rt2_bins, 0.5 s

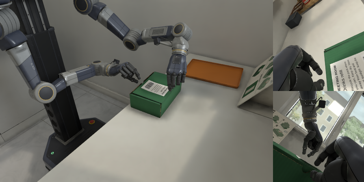R 437 138 88, 86 5 -50, 50 2 86, 3, tips 15 34 124, 16 60 125, 7 43 73, -10 40 65, -22 39 59. L 616 142 104, 4 -10 -99, -32 94 -10, 1, tips 11 -36 123, 16 -59 124, 7 -44 72, -10 -40 62, -22 -40 56. Base. Camera 915 -484 565, -50 65 -57, 81 59 -4

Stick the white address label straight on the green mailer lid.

0 135 138 94 126 127 129 247 128 128 128 127 129 129 127 128 129 128 128 128 128 128 128 134 128 130 144 134 113 221 130 129 129 128 128 129 128 128 129 128 128 131 128 128 129 128 128 128
